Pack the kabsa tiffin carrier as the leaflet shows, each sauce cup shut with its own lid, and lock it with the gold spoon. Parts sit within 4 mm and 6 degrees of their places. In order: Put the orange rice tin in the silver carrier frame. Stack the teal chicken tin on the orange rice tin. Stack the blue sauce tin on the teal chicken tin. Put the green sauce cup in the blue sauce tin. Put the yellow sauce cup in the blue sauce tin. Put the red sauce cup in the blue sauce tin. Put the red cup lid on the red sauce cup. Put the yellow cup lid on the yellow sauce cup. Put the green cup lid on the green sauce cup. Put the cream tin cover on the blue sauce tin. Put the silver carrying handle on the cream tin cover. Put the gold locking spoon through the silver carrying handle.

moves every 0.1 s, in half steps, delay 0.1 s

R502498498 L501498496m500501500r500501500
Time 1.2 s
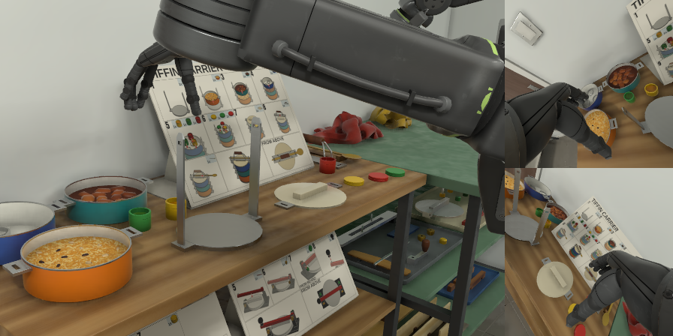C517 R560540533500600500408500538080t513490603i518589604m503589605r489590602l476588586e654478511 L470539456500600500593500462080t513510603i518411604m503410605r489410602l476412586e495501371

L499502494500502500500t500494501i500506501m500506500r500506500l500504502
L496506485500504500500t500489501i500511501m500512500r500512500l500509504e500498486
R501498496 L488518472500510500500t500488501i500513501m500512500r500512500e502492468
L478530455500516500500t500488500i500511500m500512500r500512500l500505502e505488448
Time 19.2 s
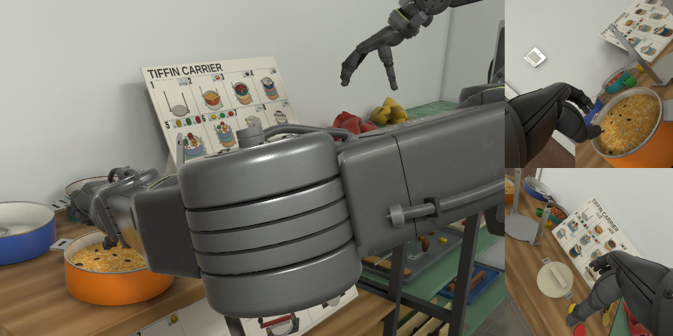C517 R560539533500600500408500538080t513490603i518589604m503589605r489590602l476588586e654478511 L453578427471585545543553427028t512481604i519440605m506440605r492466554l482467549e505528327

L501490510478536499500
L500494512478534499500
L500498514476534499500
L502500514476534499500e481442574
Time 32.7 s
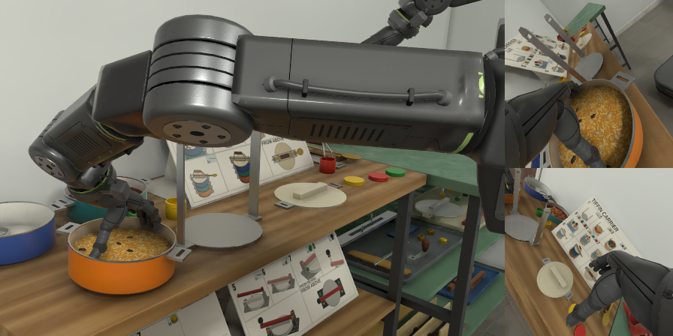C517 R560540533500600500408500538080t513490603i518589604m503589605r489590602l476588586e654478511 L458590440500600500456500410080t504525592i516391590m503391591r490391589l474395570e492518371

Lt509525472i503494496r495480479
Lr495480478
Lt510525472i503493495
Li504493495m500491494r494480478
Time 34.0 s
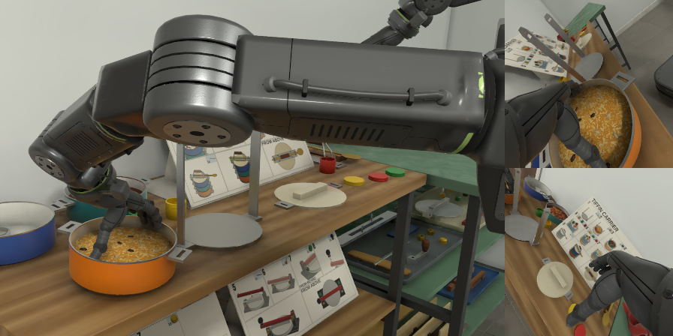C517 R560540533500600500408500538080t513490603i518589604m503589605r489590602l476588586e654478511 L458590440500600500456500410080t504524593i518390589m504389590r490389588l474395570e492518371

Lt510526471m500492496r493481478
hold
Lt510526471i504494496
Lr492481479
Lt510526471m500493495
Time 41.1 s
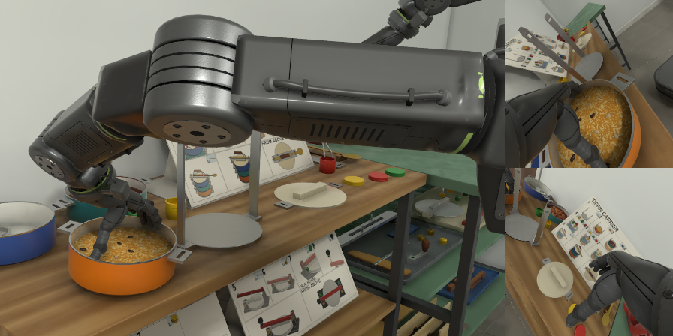C517 R560540533500600500408500538080t513490603i518589604m503589605r489590602l476588586e654478511 L458590440500600500456500410080t503523593i518390590m503389591r489389588l474395570e492518371

R502492498
R502484498e498488502 L502496498t510526471r493481478e499496506
R502478498e498478502 Le499492508
R502472498e495468503 Li505490490e499490510
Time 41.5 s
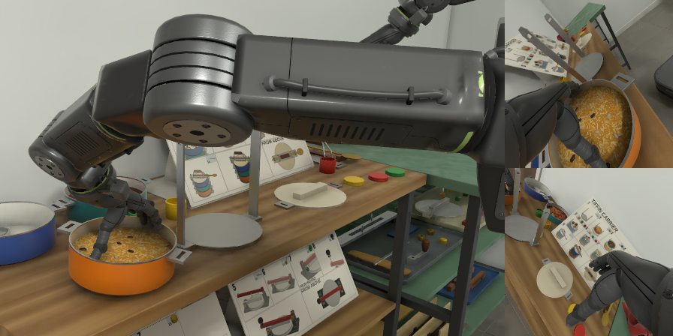C517 R560538533500600500408500538080t513490603i518589604m503589605r489590602l476588586e654478511 L458590440500600500457500410080t504524593i518390591m504389591r489389588l474395570e492517371

R503468496e495464503 Le499490510
R503462496e497460504 Lt510526471m499500500e501488510
R503456496e497456504 Li505489491e500486512
R504452499e497452504 L502496498r493481477e500486514
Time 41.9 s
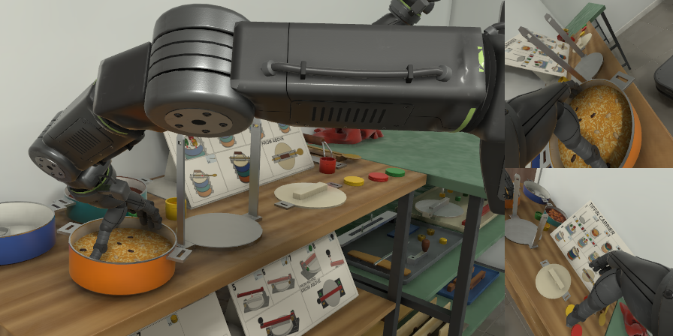C517 R560533533500600500408500538080t513490603i518589604m503589605r489590602l476588586e654472511 L458590440500600500457500410080t504524593i518390590m504389591r489390589l474395570e492515372

R504448499e498450502 Le502486514
R502446498e498448502 Li505489490e502486514
R502444498e498448502 Le504486517
R503442496e497448504 Lt509526471e506486517
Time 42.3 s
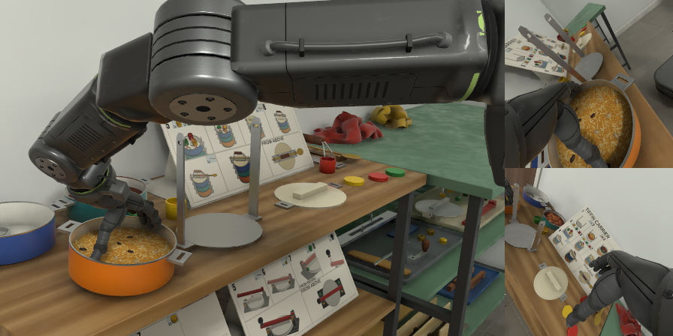C517 R560524533500600500408500538080t513490603i518589604m503589605r489590602l476588586e654464511 L458590440500600500456500410080t504524593i517390591m503389591r489390587l474395570e492513374

R502442498e497446504 Li505489489r493480478e505486519
R503442496e497446504 Lt510526471e507488519
R502444498e495444503 Le509488521
R503444496e495444503 Le511490524
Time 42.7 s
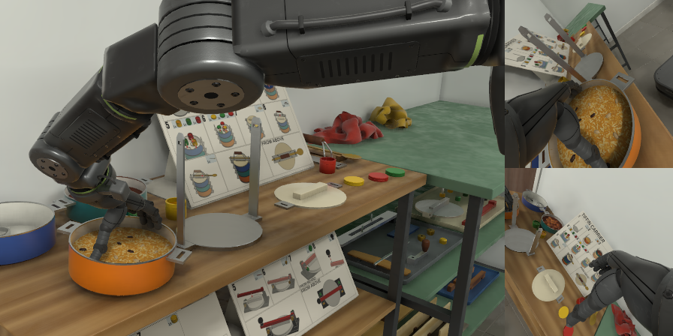C517 R560515533500600500408500538080t513490603i518589604m503589605r489590602l476588586e654455511 L458590440500600500456500410080t504524593i518390589m503389591r489390587l474395570e493511377

R502448498e495442503 Le512490526
R503452496e495448503 L502494498i505489490e514492526
R504456499e495454503 Le515494524
R503462496e497460504 Lt510526471r493480479e513496522
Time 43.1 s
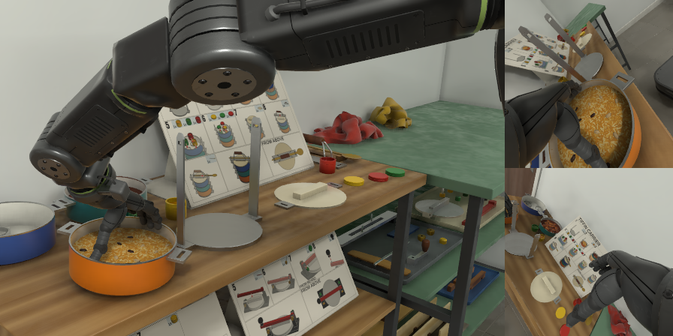C517 R560507533500600500408500538080t513490603i518589604m503589605r489590602l476588586e654445511 L458590440500600500456500410080t504524593i518390589m503389591r489390587l474395570e495509381

R502466498e495466503 Le513496520
R503472496e495474503 Lr493481479e512498518
R502478498 L502492498
R503484496e497486504 Le507498511
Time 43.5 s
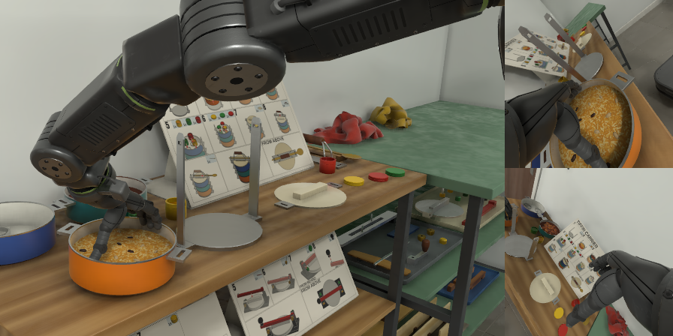C517 R560501533500600500408500538080t513490603i518589604m503589605r489590602l476588586e654440511 L458590440500600500456500410080t504524593i518390589m503389591r489389588l474395570e497509385

hold
hold
Lt510526471i505489491
Lr494481478
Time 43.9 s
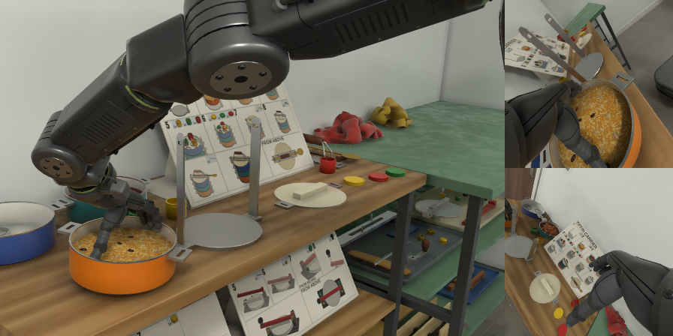C517 R560500533500600500408500538080t513490603i518589604m503589605r489590602l476588586e654438511 L458590440500600500456500410080t503524593i518390589m503389591r489389588l474395570e498509386

hold
hold
R504502499 L503492496
R504508499500498500500 L503488496
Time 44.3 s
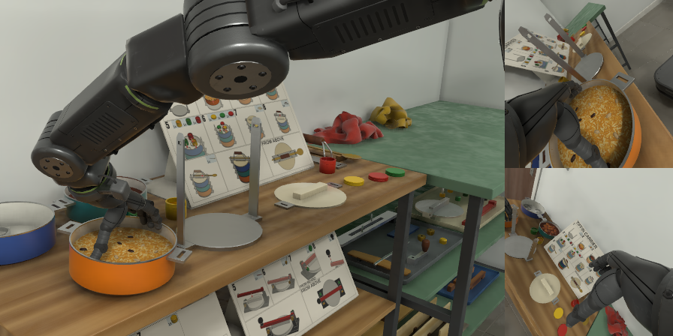C517 R560500533500600500408500538080t513490603i518589604m503589605r489590602l476588586e654438511 L458590440500600500456500410080t504524593i518390590m503389591r490389588l474395570e498509386

R504520501500494500500 L503486496500496500500i505488489
R504530503500492500500 L502486498500494500500t510526471
R503540505500488500500 L502486498502486498500r493480478
R503548506500488500500 L504488499502480498500
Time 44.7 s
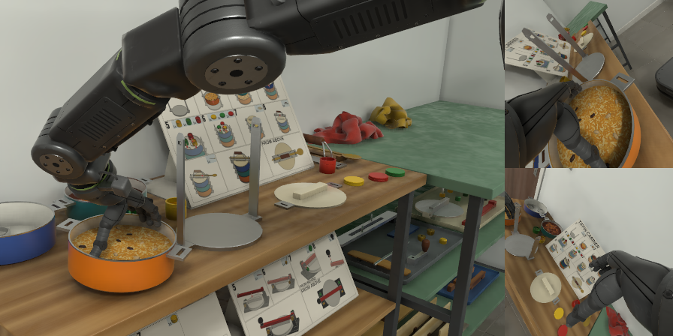C517 R560504534500600499406500535080t513490603i518589604m503589605r489590602l476588586e654439512 L458589440500600499459500409080t504523593i518390590m503389591r490389588l474395570e497507384

R501552508502486500500 L505490497502476498500
R501554508502486500500 L505490497500476498500
R501552508502486500500 L503492494500474498500r493480477
R503552506500486500500 L505492495502474498500
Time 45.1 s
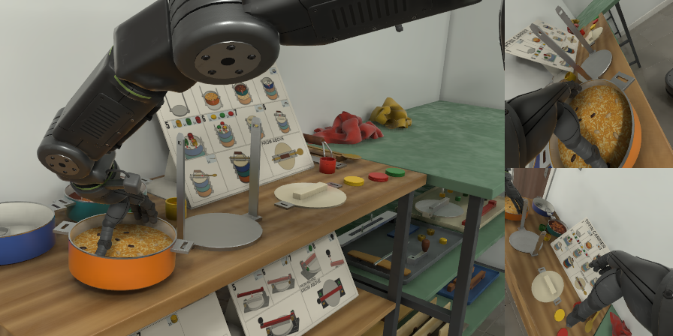C517 R560513535500600500404500527080t513490603i518589604m503589605r489590602l476588586e652443516 L458588440501600500471500404080t504523594i518390590m503389591r490389588l474395570e495504379

R503552506500486500500 L505492495502474498500t510526471
R503552505500486500500 L505492495502474500500
R505552507500486500500 L505492493500474500500
R505552507502486500500 L505492493500474498500i505488488r493481476
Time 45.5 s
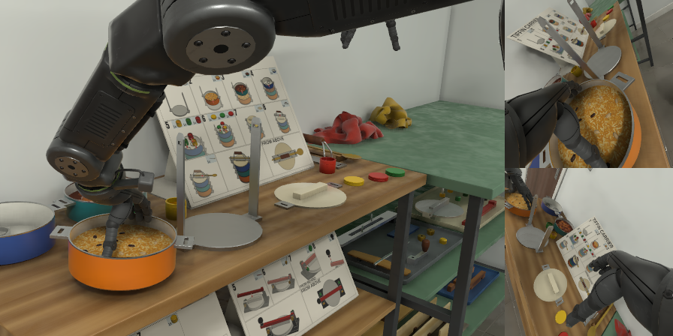C517 R560522537500600499402500519080t513490603i518589604m503589605r489590602l476588586e651447521 L458588440502600501487501401080t504523593i518390590m503389591r490389588l474395570e494501375

R505554507502486500500 L505492495500474498500
R503554506502486500500 L505494497502476498500t510526471r493481477
R503554506500486500500 L505494497502476498500
R503554506500486500500 L505494497502476498500
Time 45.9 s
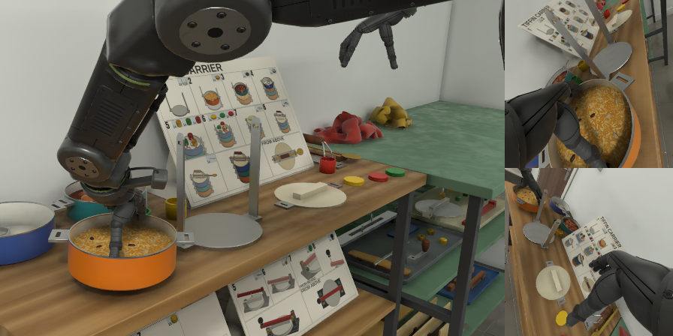C517 R560531538500600500401500511080t513490603i518589604m503589605r489590602l476588586e649452525 L459587439503600501502501400080t504523593i518390589m503389591r489389587l474395570e493498372

R503550508500488500500 L505492497500474498500
R503544506500490500500 L503492496500474500500
R503532505500492500500 L503492496500474500500t510526471r494480478
R506520503502494500500 L503494494500474498500r494480479
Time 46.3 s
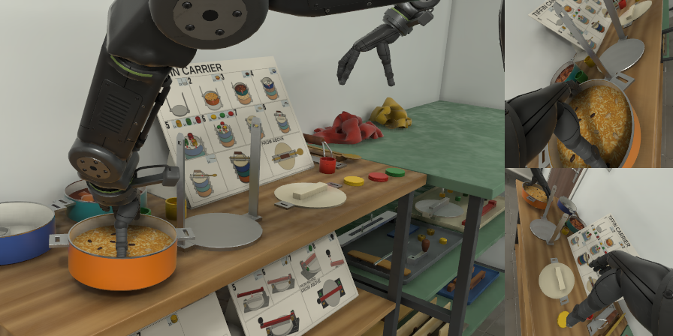C517 R560539540500600499400500505080t513490603i518589604m503589605r489590602l476588586e647457529 L459587439504600502515502401080t504523593i518390589m503389591r489389587l474395570e493495370

L503494494502474498500
L503494494502474498500r493481479
R503498496 L503492494500474500500
L505494495500474498500i505488490
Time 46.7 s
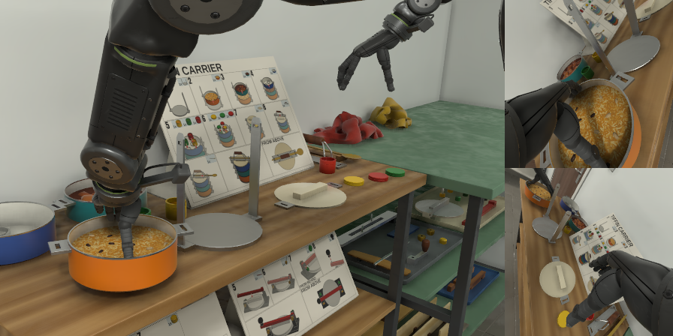C517 R561542541500600500400500502080t513490603i518589604m503589605r489590602l476588586e646459530 L459587439504600504532502405080t504523593i518390589m503389591r490389588l474395570e492492370

L505494497500476498500t510526471
L503494496500476498500
L503494496500476500500
L503494494500474500500
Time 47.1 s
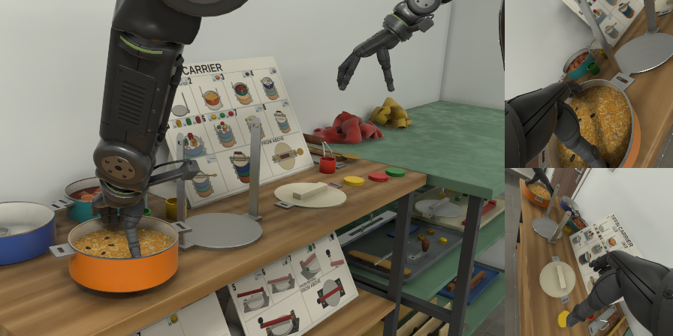C517 R561542541500600500400500502080t513490603i518589604m503589605r489590602l476588586e646459530 L460587438505600504546501411080t503523593i518390590m503389591r490389588l474395570e492488372

L505494495500474498500t510526471i505488488e501486508
Re498502502 L503494494500474498500
L503496494500474498500i505487488
L503498494500474500500t510526471
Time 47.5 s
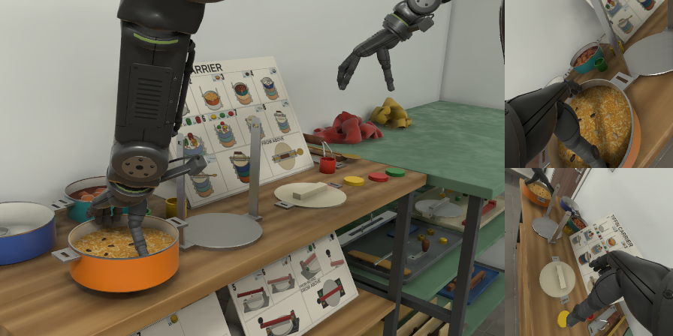C517 R561542541500600500400500502080t513490603i518589604m503589605r489590602l476588586e646458530 L460586438506600505558501418080t503523593i518390590m503389591r489389588l474395570e492486374

L503494496500476500500
L503494496500480500500t511526471i505487487
L502494498500486500500r494481479
L502494498500490500500e500500498
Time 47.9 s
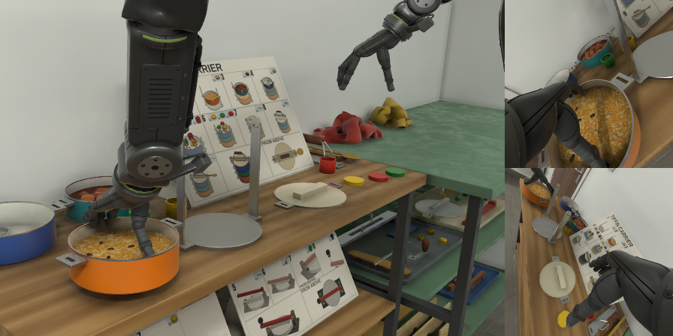C517 R561542540500600500400500502080t513490603i518589604m503589605r489590602l476588586e646459530 L460587438505600506569501427080t503523593i518390591m503389591r489389588l474395570e492485375

Lt510526471
hold
Li505487487
hold
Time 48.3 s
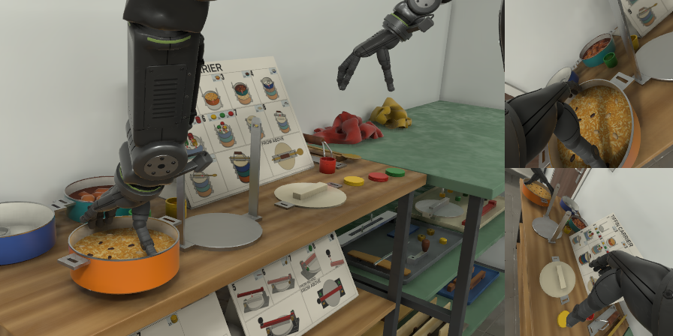C517 R561542540500600500400500502080t513490603i518589604m503589605r489590602l476588586e646459530 L460587438505600506572501431080t503523593i518390590m503389591r489389588l474395570e492485374

Lt510526471
Lt511526471
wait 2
R505496495
hold
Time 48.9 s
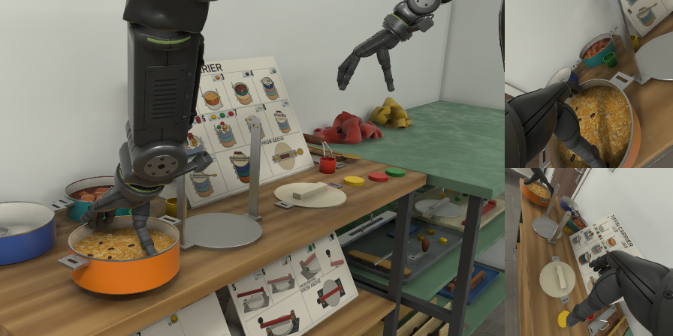C517 R561542541500600500400500502080t513490603i518589604m503589605r489590602l476588586e646459530 L460587438505600506572501430080t503523593i518390590m503389591r489389588l474395570e492485374

Lt511526471
Lr494482479
hold
Lt511527471
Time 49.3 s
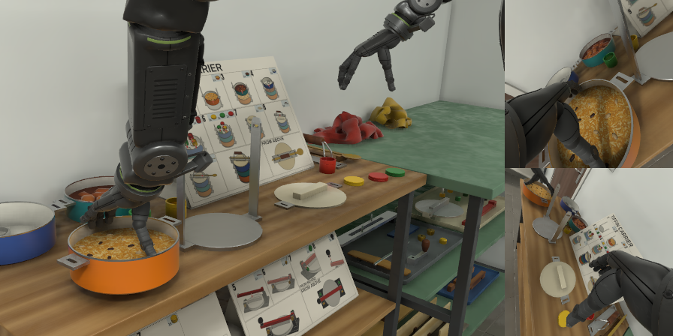C517 R561542540500600500400500502080t513490603i518589604m503589605r489590602l476588586e646458530 L460587438505600506572501430080t502523593i518390590m503389591r489389588l474395570e492485374

Lt511527471
L502492498t511526471
L505490497t511527471r494482480
L505482497t511527471
L503472496t511527471e500484488
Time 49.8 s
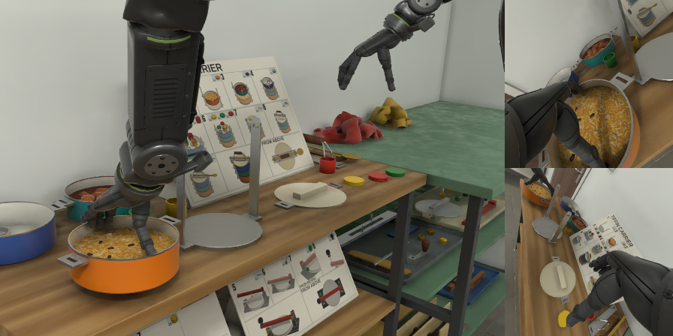C517 R561542540500600500400500502080t513490603i518589604m503589605r489590602l476588586e646458530 L460586438505600506572501430080t502523593i518390589m503389591r489388587l474395570e492485374

L500458498502502500500t511527471
L500446498t511527471e500464486
L502438500500504500500t511527471r494482481e501454490
L500434498500504500500t511527471
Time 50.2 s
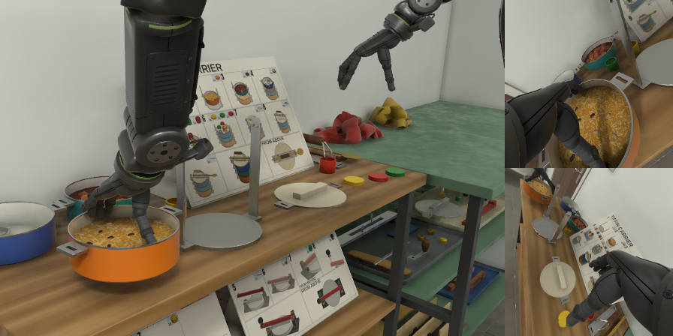C517 R561542540500600500400500502080t513490603i518589604m503589605r489590602l476588586e646458530 L461581438505600507571501430080t502523594i518390589m503389591r489388587l474395570e492481372

L500432500500506500500r494483481e505446495
L500432502t511527471
L501434504500504500500
L503434506500504500500t511527471
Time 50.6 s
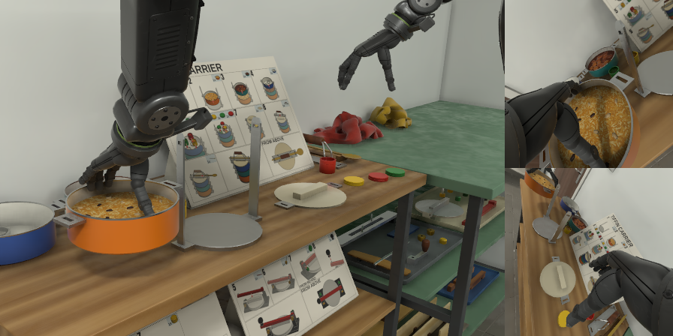C517 R561542540500600500400500502080t513490603i518589604m503589605r489590602l476588586e647459529 L460571438506600507570501428080t503523594i518390589m503389591r489388587l474395570e492473370

L505434507500504500500i505488488r494483481
L501432504500504500500
L500432502500504500500t509526470e510458487
L498432500500504500500e510458487
